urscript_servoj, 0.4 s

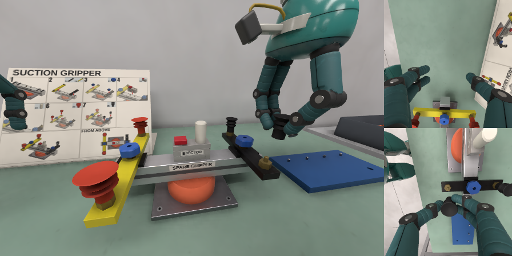R joints 79 82 -55 136 103 -93 88, 306 -237 168, -2 -1 -100, 97 -25 -1, 15, tips 0 -16 144, 12 15 146, -12 18 146. L joints 90 57 -67 96 -86 94 44, 484 173 157, 0 0 -100, 97 -25 0, 69, tips 0 44 145, 12 -43 147, -12 -43 147. Torso joints 481. Base. Head -24 20. Camera 193 -38 227, 86 -38 -34, -41 -91 0
servoj([1.3855, 1.4349, -0.9552, 2.3784, 1.8056, -1.6203, 1.5382]) # right
rq_move(224) # right
set_thumb([0.000, -0.016, 0.144]) # right
set_index([0.012, 0.015, 0.146]) # right
set_middle([-0.012, 0.018, 0.146]) # right
servoj([1.5719, 0.9908, -1.1688, 1.6694, -1.4930, 1.6398, 0.7616]) # left
rq_move(115) # left
set_thumb([0.000, 0.044, 0.145]) # left
set_index([0.012, -0.043, 0.147]) # left
set_middle([-0.012, -0.043, 0.147]) # left
set_torso([0.481])
set_base([0.000, 0.000, 0.0000])
set_head([-0.4205, 0.3503])

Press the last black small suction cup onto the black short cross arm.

servoj([1.4130, 1.3622, -0.9676, 2.3691, 1.8016, -1.6401, 1.6021]) # right
rq_move(254) # right
set_thumb([0.000, 0.005, 0.135]) # right
set_index([0.012, -0.005, 0.137]) # right
set_middle([-0.012, -0.002, 0.138]) # right
rq_move(114) # left
set_index([0.012, -0.043, 0.146]) # left
set_middle([-0.012, -0.043, 0.146]) # left
set_base([0.000, 0.000, 0.0002])
